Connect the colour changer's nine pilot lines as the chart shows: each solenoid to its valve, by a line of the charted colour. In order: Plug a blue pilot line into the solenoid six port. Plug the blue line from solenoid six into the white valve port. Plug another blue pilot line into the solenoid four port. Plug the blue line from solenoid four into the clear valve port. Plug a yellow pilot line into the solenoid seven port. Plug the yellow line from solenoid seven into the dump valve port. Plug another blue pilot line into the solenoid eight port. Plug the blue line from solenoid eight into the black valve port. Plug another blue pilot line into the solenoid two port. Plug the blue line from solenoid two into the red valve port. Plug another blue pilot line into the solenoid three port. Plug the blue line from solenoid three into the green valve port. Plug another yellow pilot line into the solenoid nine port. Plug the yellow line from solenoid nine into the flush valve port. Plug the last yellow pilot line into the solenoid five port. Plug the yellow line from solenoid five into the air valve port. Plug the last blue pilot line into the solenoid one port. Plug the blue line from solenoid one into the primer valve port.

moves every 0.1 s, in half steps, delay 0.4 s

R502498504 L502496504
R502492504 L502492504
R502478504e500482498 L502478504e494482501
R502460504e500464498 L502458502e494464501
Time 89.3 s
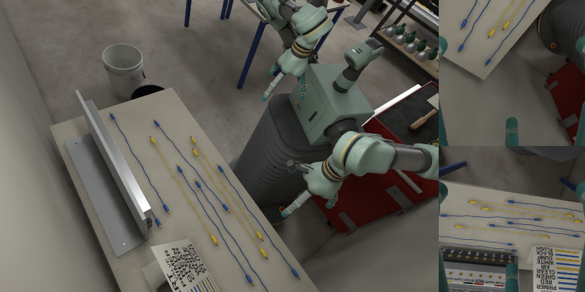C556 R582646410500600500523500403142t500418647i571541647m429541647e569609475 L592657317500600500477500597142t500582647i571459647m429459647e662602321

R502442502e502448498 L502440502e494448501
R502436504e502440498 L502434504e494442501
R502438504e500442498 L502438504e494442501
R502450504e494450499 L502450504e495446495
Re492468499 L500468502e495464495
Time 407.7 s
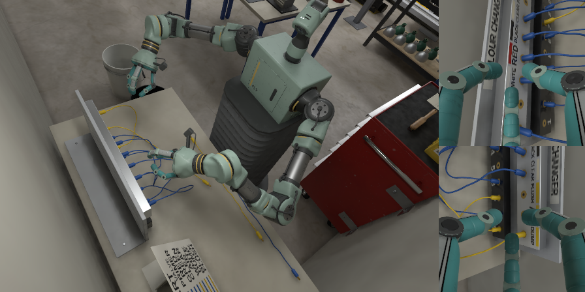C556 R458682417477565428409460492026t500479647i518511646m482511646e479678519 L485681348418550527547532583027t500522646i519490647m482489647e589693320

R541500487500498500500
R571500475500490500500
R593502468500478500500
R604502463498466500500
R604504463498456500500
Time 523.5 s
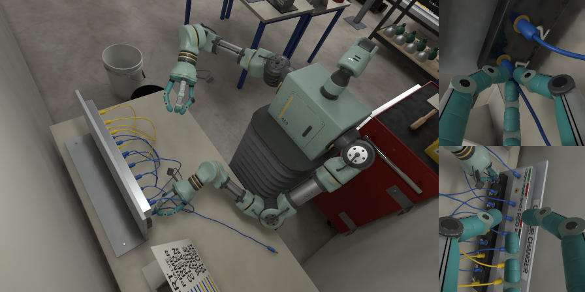C556 R497665388490558419419448473026t500479647i519511646m482510647e511668494 L490736326426539446470553579006t500511647i509494647m491495647e596725326

hold
L493496489
L497496492
L501496496
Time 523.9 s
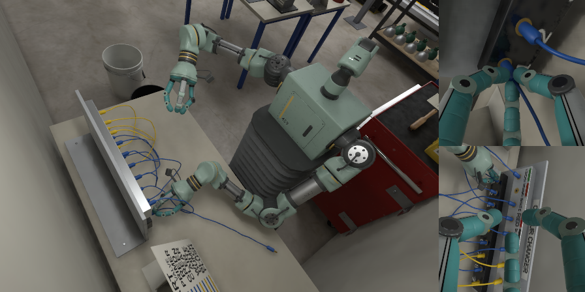C556 R497665388490558419419448473026t500479647i519511646m482510647e511669493 L489736325426539446470553580006t500511647i509494647m490495647e595724326

L504496498
L506496497
hold
hold
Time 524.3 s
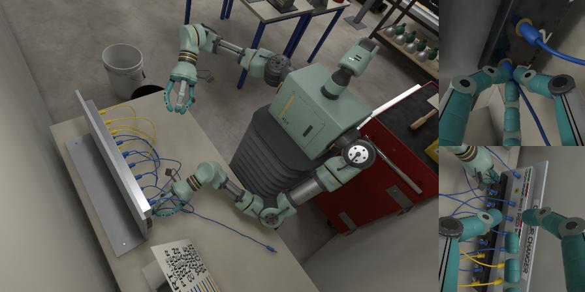C556 R497665388490558419419448473026t500479647i519511646m482510647e511669493 L489735325426540446470553580006t500511647i509494646m490495647e595724326

L504498498
hold
hold
Lt500493497
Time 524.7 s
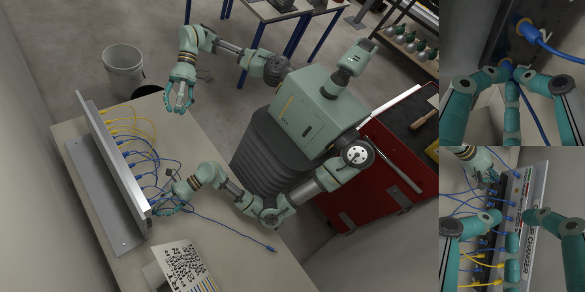C556 R496665388490558419419448473026t500479647i519511646m482510647e511669493 L489735325426539446470553580006t500511647i509494647m491495647e595724326

L504496498t500497498i496503497m504502497
L517490508t500505499i503499499m497498499
L533480524498502500500t500510500i508496500m492495500e511512505
L552464548498506498500t500510500i509495501m490494501e517520510
L562450565493514495500t500507500m492495501e519520510
L561442571491524491500t500502500m496498500e516512500
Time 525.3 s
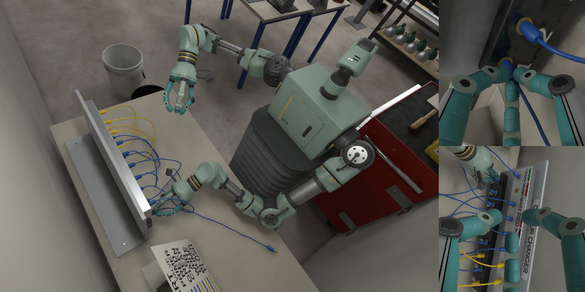C556 R497665388490558419419448473026t500479647i519511646m482510647e511668494 L490735325426539446470553579006t500511647i510494647m491495647e595724326

L553442568486536486500i501499500
L543440557484542484500
L536440550482546484500
L533434542482546486500
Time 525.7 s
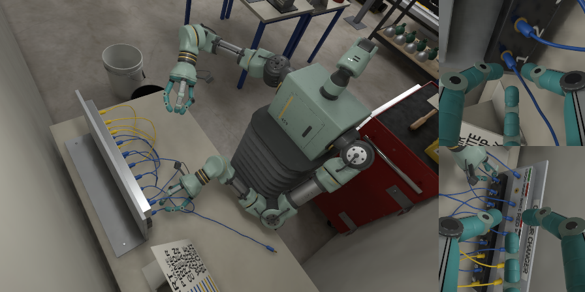C556 R497665388490558419419448473026t500479647i519511646m482510647e511669494 L497730332424539448474555580026t500521647i518490647m482490647e598727327

L531428538482548488500e490464449
L530422531485548490500e487454441
L529416523487550490500e485442429
L527408505491550489500e490428417
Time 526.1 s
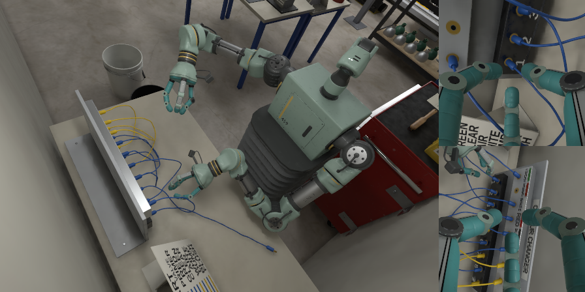C556 R497665388490558419419448473026t500479647i519511646m482510647e511668494 L503721342417542462497563578026t500521647i518489647m482490647e600727324

L523402487495550491500e496412404
L517398462499550492500e510400390
L511400440505550491500
L504402419511550489500
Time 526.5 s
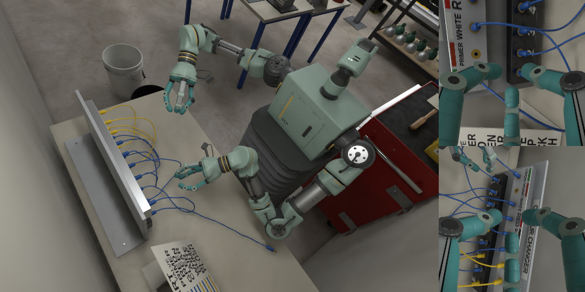C556 R497665388490558419419448473026t500479647i519511646m482510647e511669494 L508710347413545481520569570026t500521647i518489647m482490647e599721315

L498406403519548488500
L493414392524544485500
L490420386528540484500e529418442
L486426385528532484500
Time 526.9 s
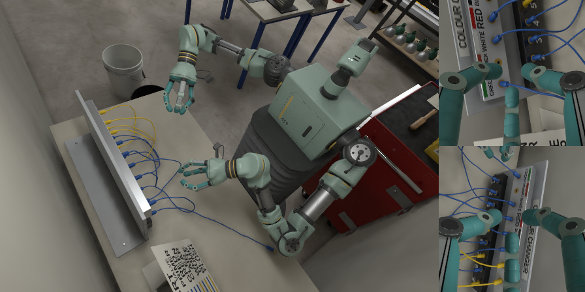C556 R497665388490558419419448473026t500479647i519511646m482510647e512668494 L510695342413549505542568561026t500521647i518489647m482490647e600707299

L484432389524526485500
L484444403517518490500
L488458423
L494474452504504498500
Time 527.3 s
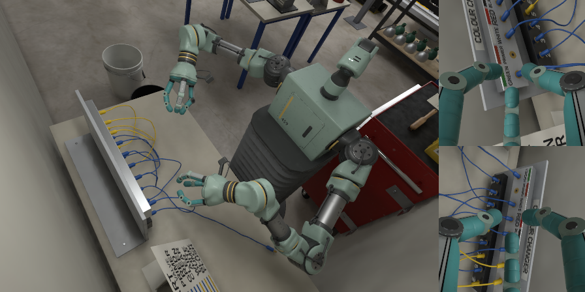C556 R497665388490558419419448473026t500479647i519511646m482510647e512668494 L508682326422555531561556556026t500521647i518489647m481490647e606691285

L499486476
hold
L502498498500500500500
hold
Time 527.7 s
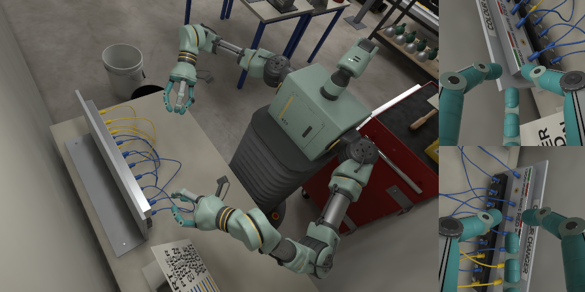C556 R497665388490558419419448473026t500479647i519511646m482510647e512668494 L505674312429556543570547554026t500521647i518489647m481490647e606681281

hold
hold
B500504500
B500517500
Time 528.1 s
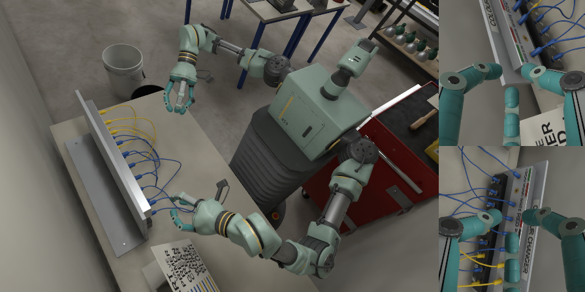C556 R497665388490558419419448473026t500479647i519511646m482510647e512668494 L505673310429556544570547554026t500521647i518489647m481490647e605679281

B499533500
B499545500
B499547501
B499539501
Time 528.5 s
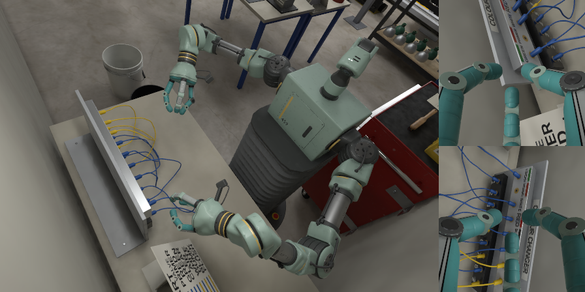C556 R497665388490558419419448473026t500479647i519511646m482510647e512668494 L505673309430556544570547554026t500521647i518489647m481490647e606679281

L497496508 B499523500
hold
hold
hold
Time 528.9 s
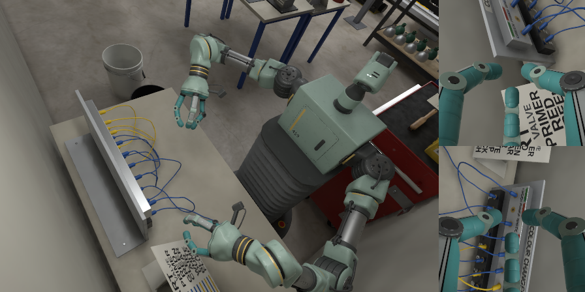C556 R509664371490559420419448473026t500479647i519511646m482510647e520668480 L517674293429555544570547554026t500521647i518489647m481490647e616679267

hold
hold
hold
hold
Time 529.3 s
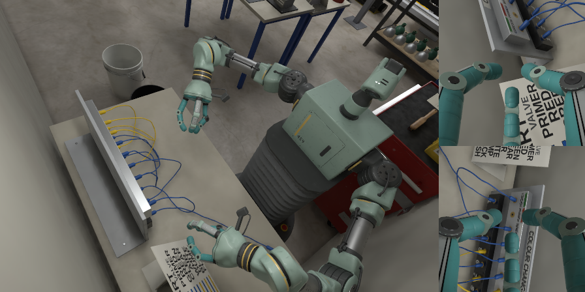C556 R509665371490558419418449474026t500479647i519511646m482510647e525668477 L517673293430556544570547554026t500521647i518489647m481490647e617679263

hold
hold
hold
hold
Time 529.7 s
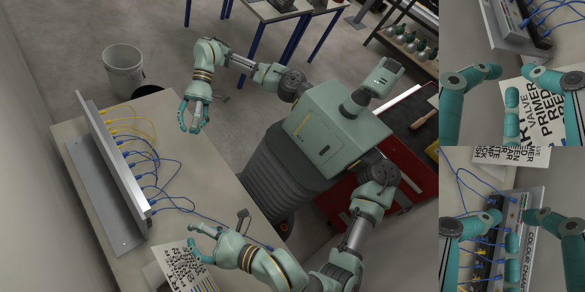C556 R510665369490558420419448473026t500479647i519511646m482510647e524668476 L518673291429556544570546554026t500521647i518489647m481490647e618679263

hold
R508498497
R519500490
R536504479
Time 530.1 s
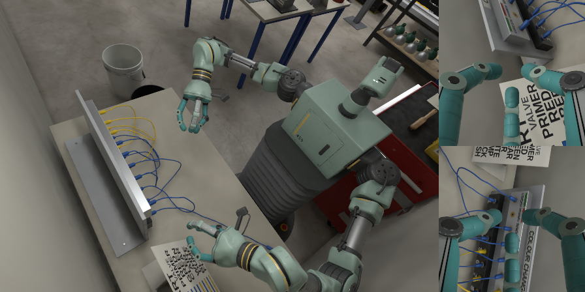C556 R509665370490558419419448473026t500479647i519511646m482510647e524668476 L517673292429556544570547554026t500521647i518489647m481490647e618679263

R560506462500496500500
R582510449500490500500
R599514437502480498500
R610518428501472496500
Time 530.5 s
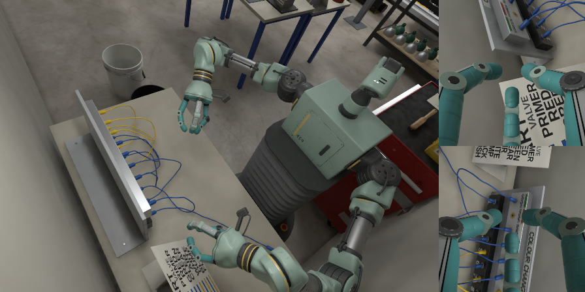C556 R510665369490558419419448473026t500479647i519511646m482510647e524668476 L518673292429556544570547554026t500521647i518489647m481490647e618679263

R613520421501464496500
R615522419503458496500e464528392
R615522421503454496500e469530383
R617524421503452496500e476532372
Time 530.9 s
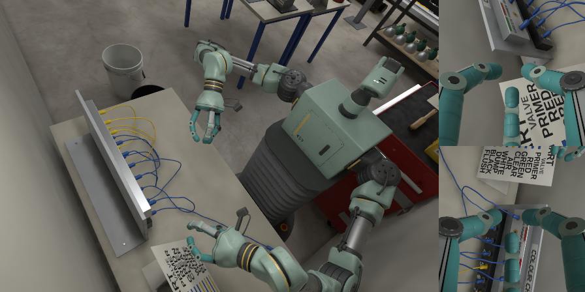C556 R523667361495559419420449468026t500479647i519511646m482510647e521669470 L518673292429556544570547554026t500521647i518489647m481490647e618679263

R615524419503454496500
R615526419503454496500
R613532421505454495500
R613540423505454495500
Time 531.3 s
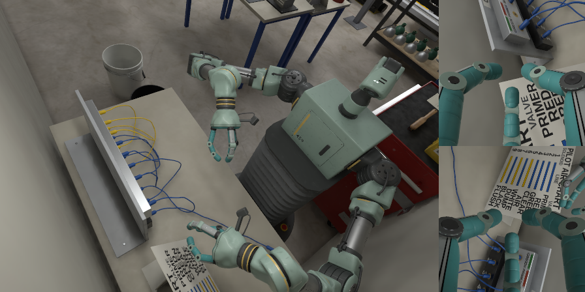C556 R541671349514560421428452450026t500479647i519511646m482510647e516672454 L518673292429556544570547554026t500521647i518489647m481490647e618679263

R608552428505454495500e518554373
R600566431505454495500
R589584439506454497500
R576598446506454497500
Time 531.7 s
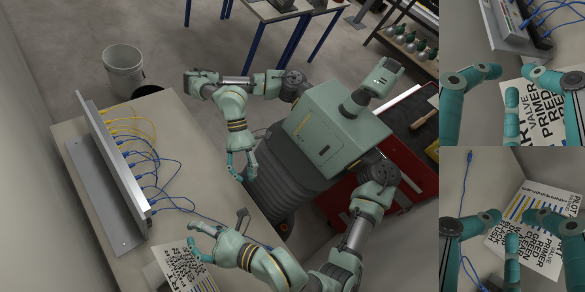C556 R559676336535561429442455432026t500479647i519511646m482510647e513676434 L518673292429556544570547554026t500521647i518489647m481490647e618679263

R558612461504456500500e548588436
R543622472504460500500
R528622484504468500500
R521614493502478500500
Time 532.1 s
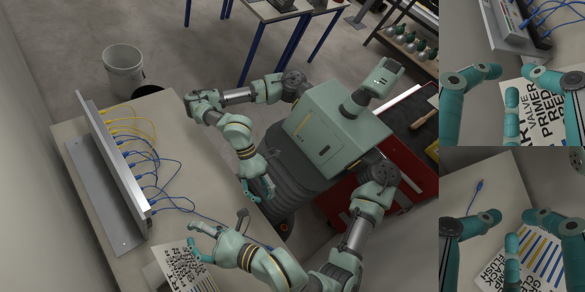C556 R576689324555563445463459417026t500479647i519511646m482510647e518688411 L518673291429556544570547554026t500521647i518489647m481490647e618679263

R514592498502488500500
R508570501500494500500
R504542500
hold
